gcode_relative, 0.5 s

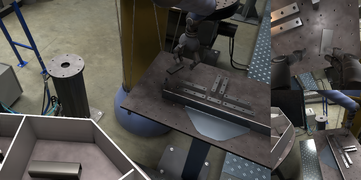R 376 45 36, 0 0 -100, -92 -38 0, 60, tips 0 -42 176, 15 40 178, -15 40 178. Camera 1280 -555 904, -66 23 -72, 32 95 1

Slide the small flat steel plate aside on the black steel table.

G91 G1 X-21.9 Y-41.3 Z-22.1 A0.4 B0.1 C-1.4 S60.3
